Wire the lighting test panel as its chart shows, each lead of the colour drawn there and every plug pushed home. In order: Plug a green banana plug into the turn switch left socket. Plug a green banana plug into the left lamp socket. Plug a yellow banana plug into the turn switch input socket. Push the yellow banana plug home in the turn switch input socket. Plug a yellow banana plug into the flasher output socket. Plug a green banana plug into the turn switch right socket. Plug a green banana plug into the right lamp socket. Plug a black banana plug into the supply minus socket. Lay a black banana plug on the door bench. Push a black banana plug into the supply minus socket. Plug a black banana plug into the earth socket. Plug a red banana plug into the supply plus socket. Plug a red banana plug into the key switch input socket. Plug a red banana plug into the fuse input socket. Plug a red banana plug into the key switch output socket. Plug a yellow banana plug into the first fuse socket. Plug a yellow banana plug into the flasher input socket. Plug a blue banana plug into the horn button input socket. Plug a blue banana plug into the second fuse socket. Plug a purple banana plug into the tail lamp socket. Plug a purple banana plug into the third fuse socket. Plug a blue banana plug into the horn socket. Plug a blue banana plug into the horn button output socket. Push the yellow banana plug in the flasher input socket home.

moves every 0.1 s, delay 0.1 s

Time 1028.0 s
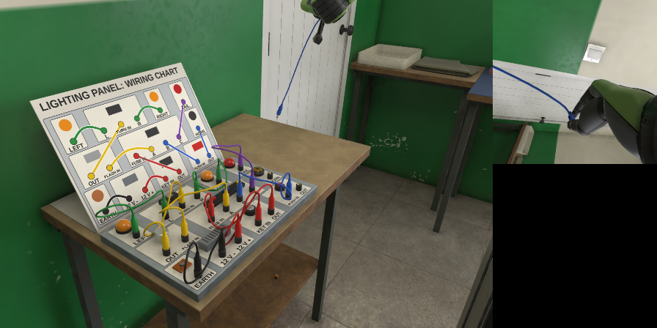C528 R560535547561529574433469567000t515537624i516559626m507545563r490543555e605478509

B500500445
B500500458
R499499499 B500500476
R498499499
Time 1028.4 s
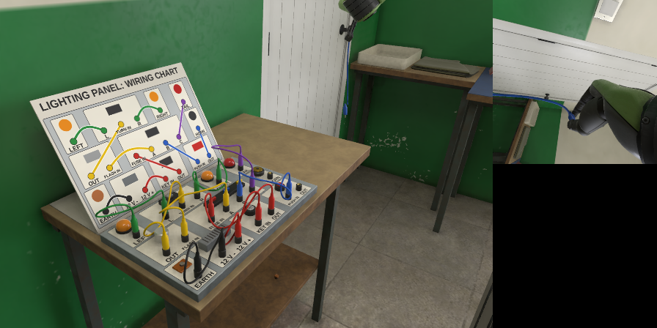C528 R589535554572529563445469577000t515537624i516559626m507545563r490543555e626478509

R497499499
hold
hold
hold
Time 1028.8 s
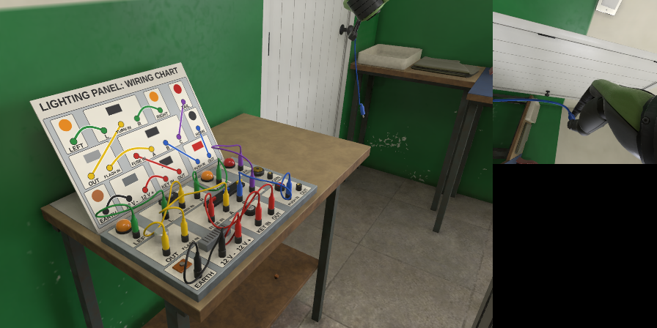C528 R590535554573530562445470578000t515537624i516559626m507545563r490543555e628478509

hold
hold
hold
hold
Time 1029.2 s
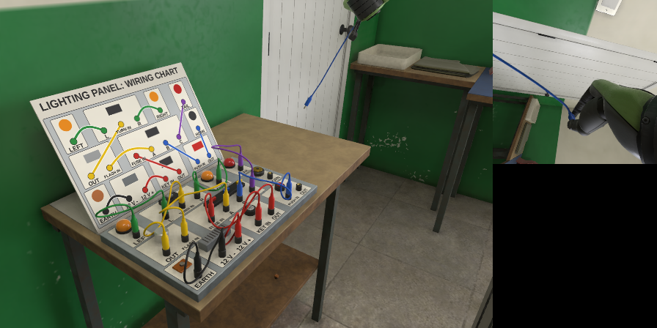C528 R590535554572530562445470578000t515537624i516559626m507545563r490543555e628478509

hold
hold
hold
hold
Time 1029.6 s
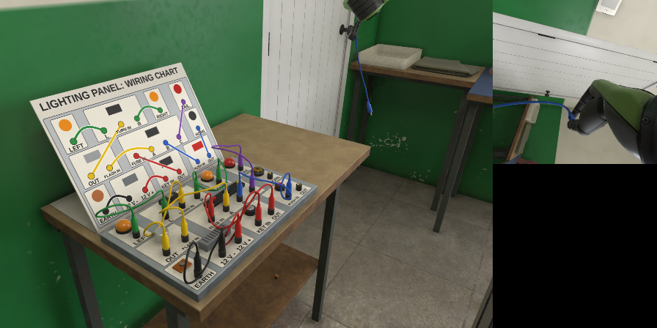C528 R590535554572530562445470578000t515537624i516559626m507545563r490543555e628478509

hold
hold
hold
hold
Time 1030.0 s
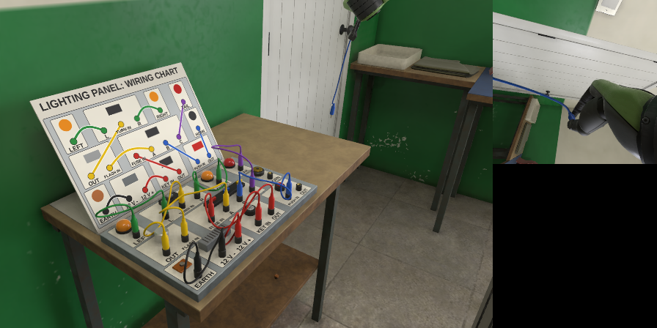C528 R590535554572530562445470578000t515537624i516559626m507545563r490543555e628478509

hold
hold
hold
hold
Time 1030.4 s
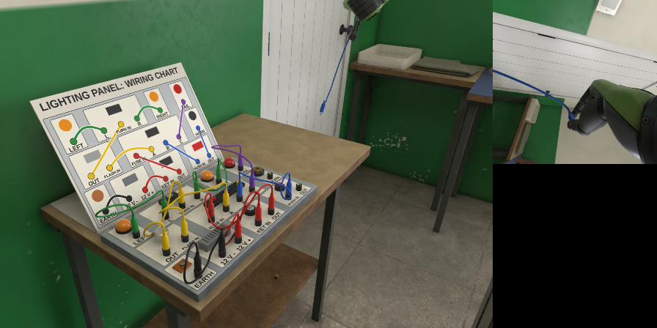C528 R590535554572530562445470578000t515537624i516559626m507545563r490543555e628478509

hold
hold
hold
hold
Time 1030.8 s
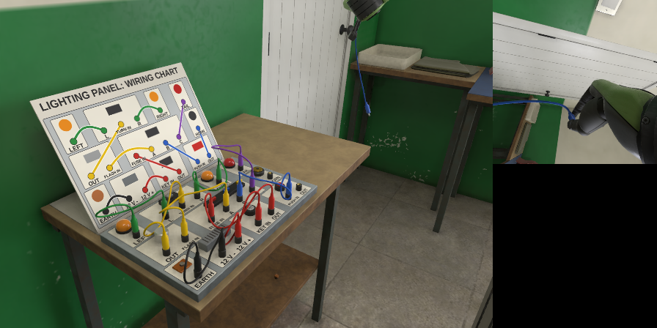C528 R590535554572530562445470578000t515537624i516559626m507545563r490543555e628478509

hold
hold
hold
hold
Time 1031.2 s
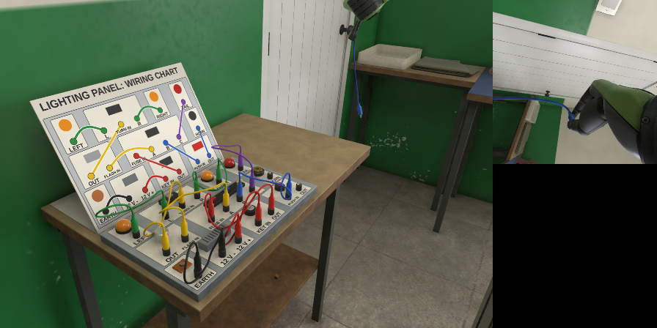C528 R590535554572530562445470578000t515537624i516559626m507545563r490543555e628478509

hold
hold
hold
hold
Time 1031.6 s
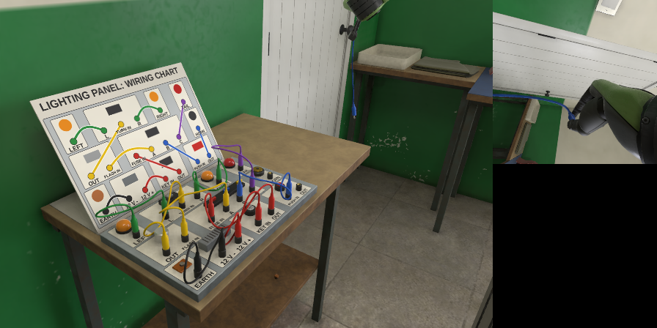C528 R590535554572530562445470578000t515537624i516559626m507545563r490543555e628478509

hold
hold
hold
hold
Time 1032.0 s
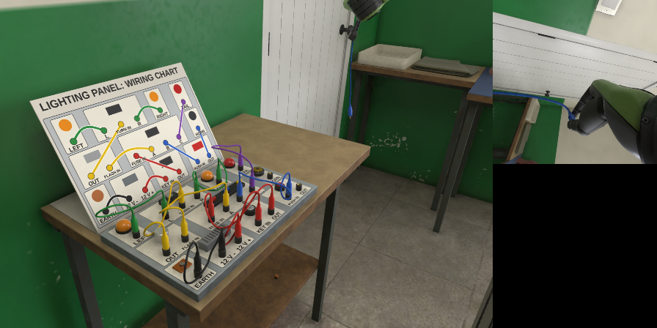C528 R590535554572530562445470578000t515537624i516559626m507545563r490543555e628478509

R496499497500499501500
R492497494499498502500
R485495489498495503500
R480495485497493505500
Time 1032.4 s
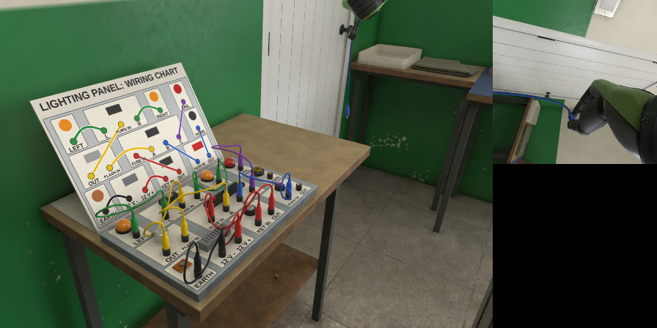C528 R589535553571531563445469577000t515537624i516559626m507545563r490543555e627478509

R475493480496491507500
R472492477495490508500
R471492476494489508500
R471494477494488508500t501517494i503483494
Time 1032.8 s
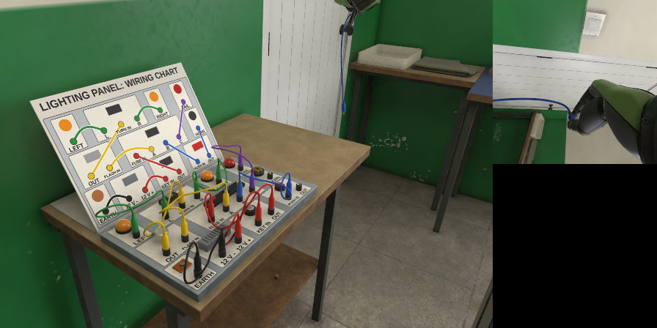C528 R578532545559541569438468572000t515537624i516559626m507545563r490543555e626476510

R471497478493488509500t501515494i503485494
R472499478492488509500t500514495i502486495
R473501477491488509500i502486495
R473503477491487509500
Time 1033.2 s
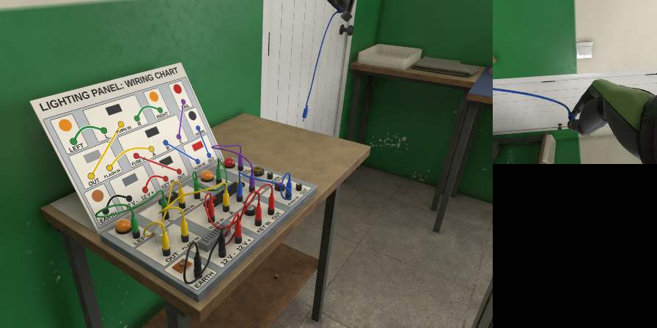C528 R564531535541555573431467564000t515537624i516559626m507545563r490543555e625475510

R474504477491487510500t502515495i503484495
R474504477490487509500
R473504477490487509500t502513495i503485495
R473503477489488509500t502514495i502484494
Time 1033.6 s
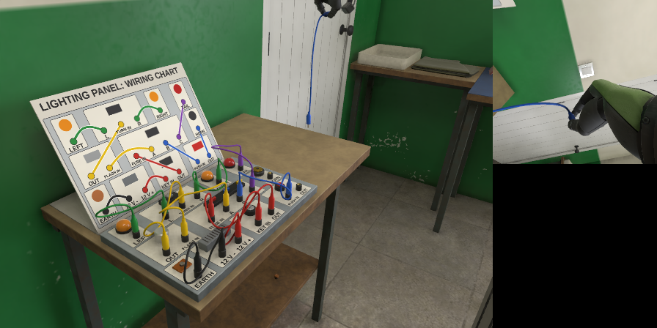C528 R552533525519569570424465555000t514537624i516559626m507545563r490543555e624474510

R474503478489488508500t502517494i502481493
R474504479489488508500t503520492i503479491e511524496
R474504479489488509500t503523490i504477490
R475504480488488509500t504526489i504474488e498496501
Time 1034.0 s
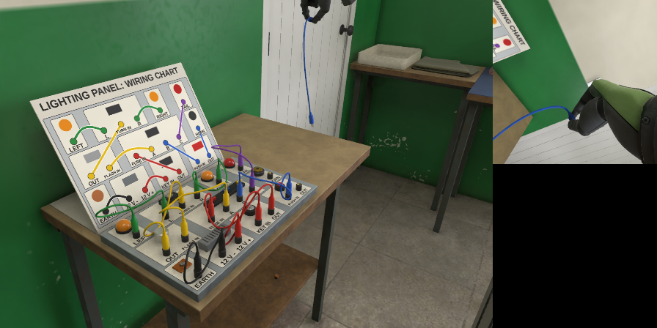C528 R540534515498580560419463546000t514537624i517558626m507545563r490543555e627480509

R476503481488488508500t505528487i502472486e487470506
R476504482487488507500t507528487
R477506483486489507500t508528487i505473487
R480507485485489507500
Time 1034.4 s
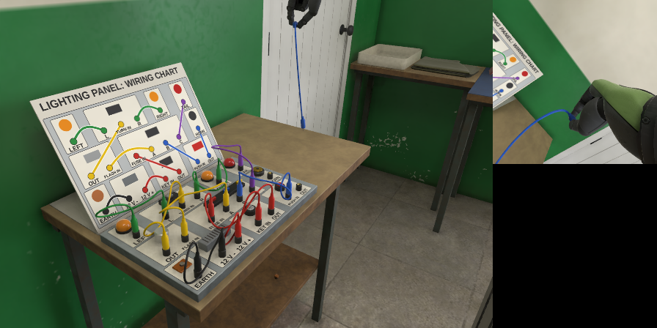C528 R529536506479588543416461539000t512538624i516558626m507545563r490543555e624474510

R482506486485489507500
R484505488485490506500
R487504491487491505500
R490504493489492503500
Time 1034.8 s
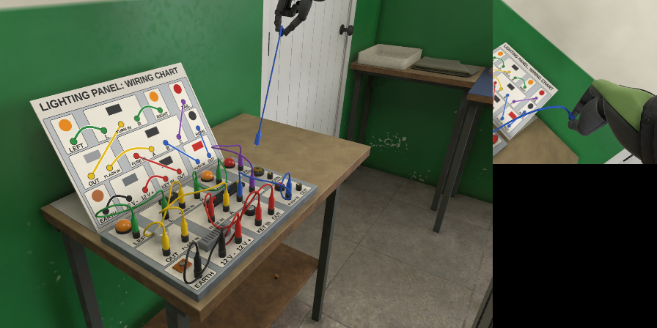C528 R521538499465592519415461534000t514537624i516558626m507545563r490543555e624474510

R493503495491494502500t505524489i505476489
R496502496494496502500t504516494i503484494m500501499
Rt503513496i502487496
hold
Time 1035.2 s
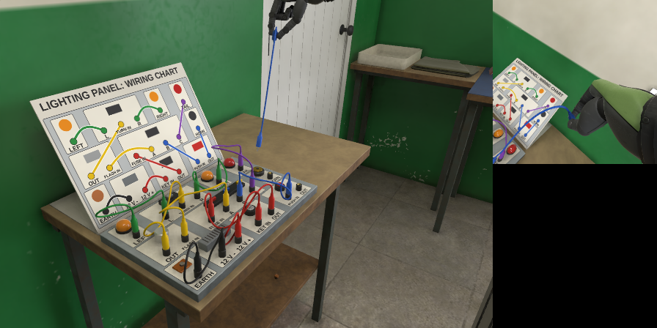C528 R518540496461592503413462531000t515537624i516558626m507545563r490543555e624475510

hold
Rt502514495
hold
hold
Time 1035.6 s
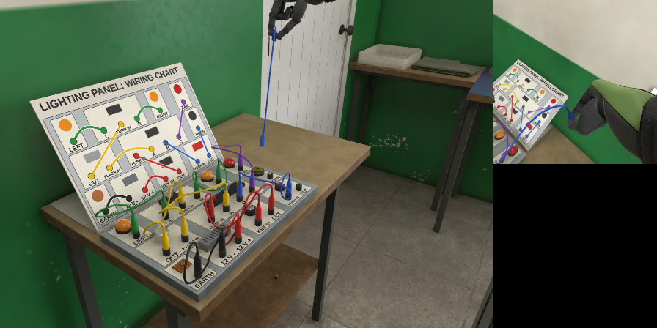C528 R518540495460592503413462531000t516537624i516559626m507546562r490543555e625475510

hold
R500499500
hold
hold
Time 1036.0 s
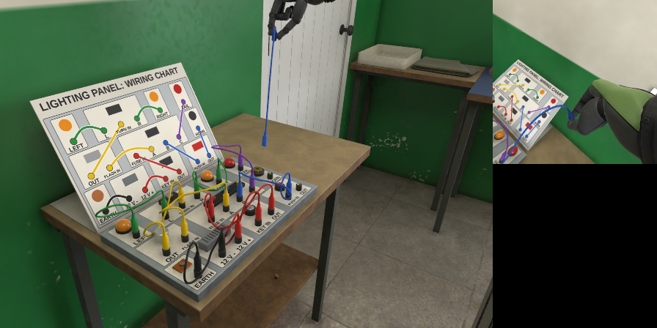C528 R518539495460592503413461531000t516537624i515559626m507546562r490543555e625475510

hold
R500500500
R500500500499500500500
R499501499498499500500
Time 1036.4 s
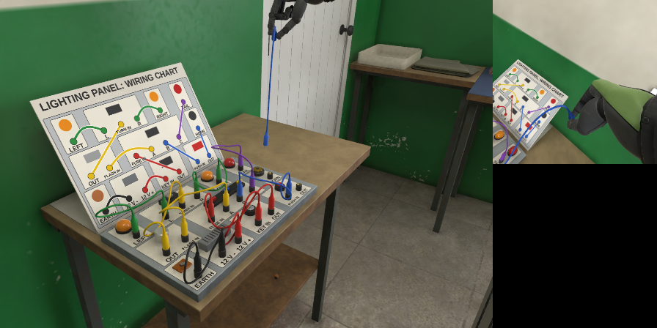C528 R517539495460592503413462531000t516537624i515559626m507546562r490543555e624475510

R498502499496497500500
R498503498493496501500
R498503497491494501500
R499504497488493501500t501513495m500500501
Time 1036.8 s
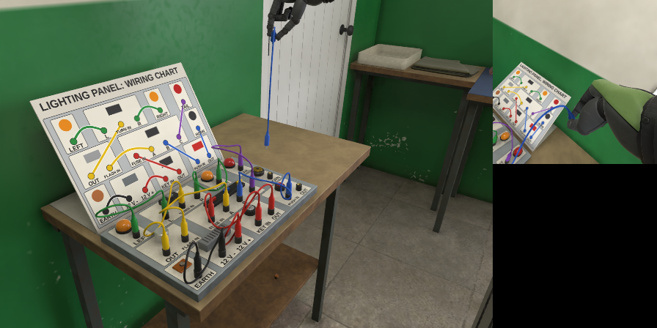C528 R517540495460592496412463530000t516537624i515559626m507546562r490543555e624474510

R500504498486492500500
R503505500486491499500
R506505501486491498500
R510505503486492497500
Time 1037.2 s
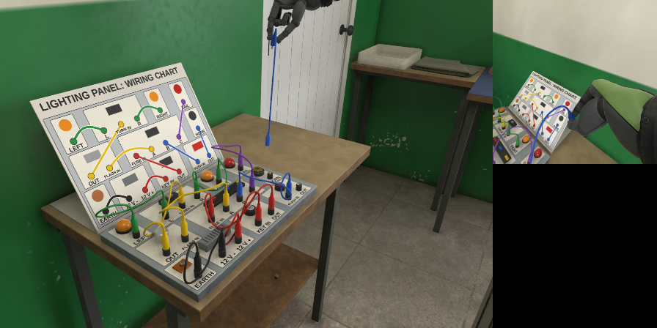C528 R517542493462589474409468526000t516537624i515559626m507546563r490543555e624474510

R513505504486492496500
R516504504487492494500i503485495
R519503504487492493500t501513496
R520503505488492492500
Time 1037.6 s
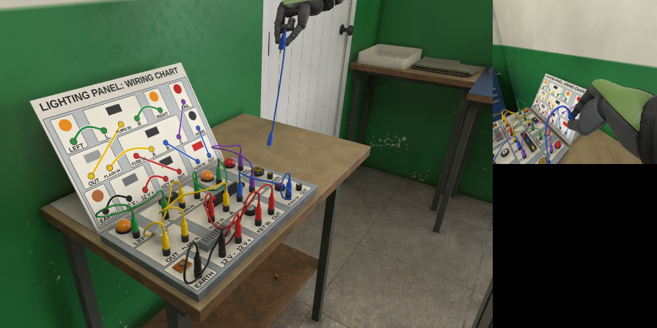C528 R523543494471583452405479521000t516537624i516559626m507546563r490543555e622472511

R521502505489492491500
R521502505491493491500
R521503505493493492500t501513495
R520504505495493493500
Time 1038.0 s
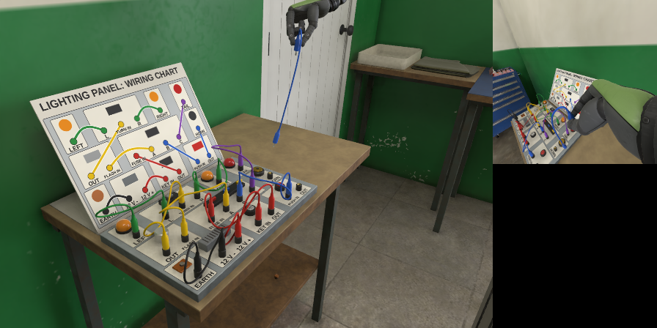C528 R533544495487576437401493512000t516537624i517559627m507546563r490543555e620468511

R520504504496493493500t501514495i501484494
R519505503498492495500t501513496i501485495
R519505504499492496500
R519506504500491497500t501513495
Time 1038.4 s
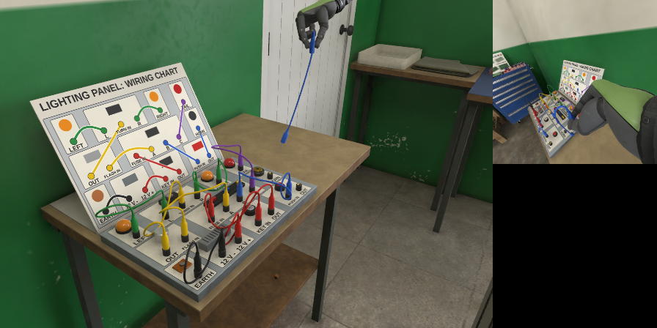C528 R542546497501573432400503502000t515537624i516559626m507546563r490543555e617466511

R519506504501491498500
R517505503501492500500
R514504502501493500500
R511504501501494500500
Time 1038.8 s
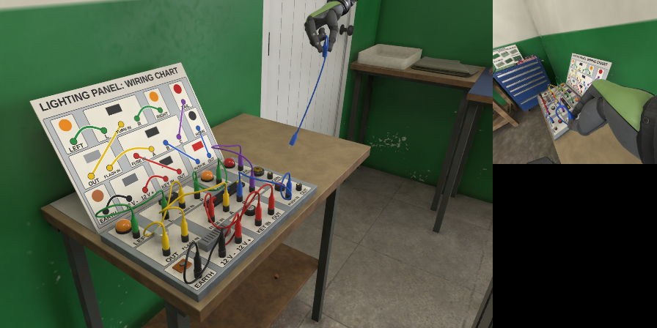C528 R551549499511573433401505490000t515537624i516559626m507546563r490543555e615466511

R509503501501495500500
R506502501500496500500
R503501500
R501500500500499500500
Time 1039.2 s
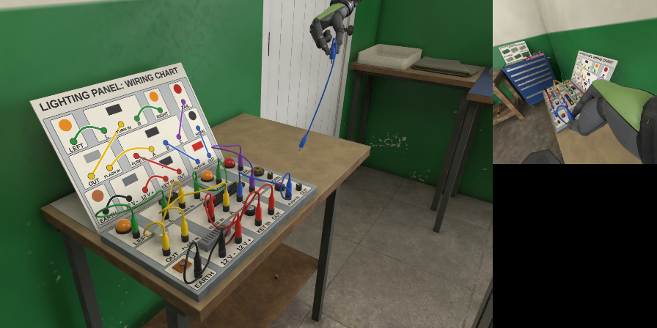C528 R555550499515574434402505483000t515537624i516559626m507546563r490543555e614466511

hold
hold
hold
hold
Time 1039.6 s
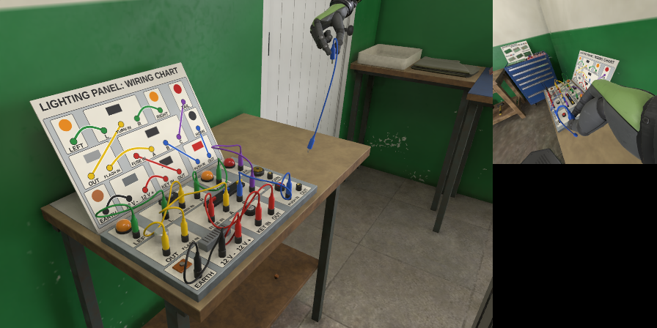C528 R555550499516574434402505482000t515537624i516559626m507546563r490543555e613466511

hold
hold
hold
hold
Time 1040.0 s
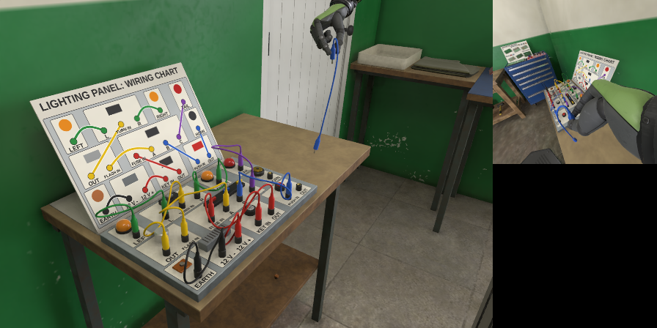C528 R555550499516574434402505482000t515537624i516559626m507546563r490543555e613466511

hold
hold
hold
hold
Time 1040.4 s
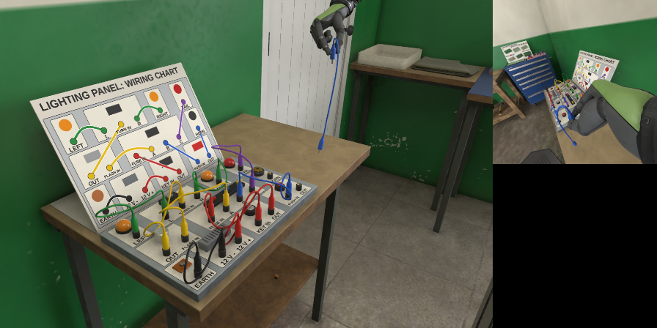C528 R555550499516574434402505482000t515537624i516559626m507546563r490543555e613466511

hold
hold
hold
hold
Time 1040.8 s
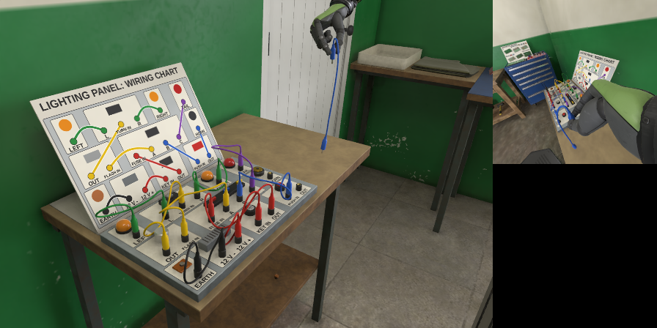C528 R555550499516574434402505482000t515537624i516559626m507546563r490543555e613466511

hold
hold
hold
hold
